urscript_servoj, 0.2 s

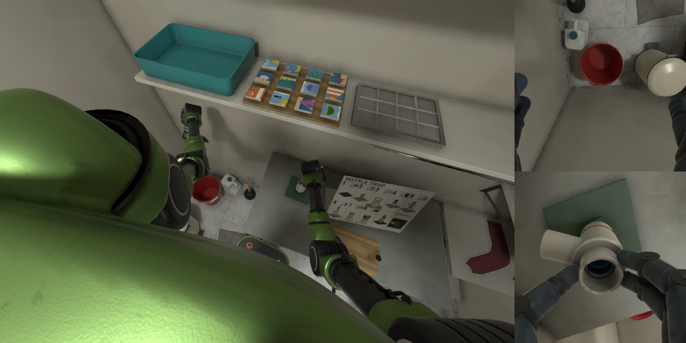R joints -25 13 76 -25 -59 -138, 561 -32 156, -4 0 -100, -98 17 4, 33, tips 0 -27 146, 12 23 147, -12 24 147. L joints 41 32 54 -28 -115 -46, 442 593 199, 0 0 -100, -100 0 0, 126, tips 0 75 145, 12 -74 147, -12 -74 147. Torso joints 844. Base. Camera 91 31 1029, 41 20 -89, 45 -89 0
servoj([-0.4440, 0.2265, 1.3208, -0.4292, -1.0266, -2.4011]) # right
rq_move(187) # right
set_thumb([0.000, -0.027, 0.146]) # right
set_index([0.012, 0.023, 0.147]) # right
set_middle([-0.012, 0.024, 0.147]) # right
servoj([0.7116, 0.5553, 0.9411, -0.4826, -2.0138, -0.8049]) # left
rq_move(0) # left
set_thumb([0.000, 0.075, 0.145]) # left
set_index([0.012, -0.074, 0.147]) # left
set_middle([-0.012, -0.074, 0.147]) # left
set_torso([0.844])
set_base([0.000, 0.000, 0.0000])

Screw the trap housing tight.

servoj([-0.4912, 0.3122, 1.1965, -0.6548, -1.3291, -1.7830]) # right
rq_move(220) # right
set_thumb([0.000, -0.011, 0.140]) # right
set_index([0.012, 0.016, 0.144]) # right
set_middle([-0.012, 0.014, 0.143]) # right
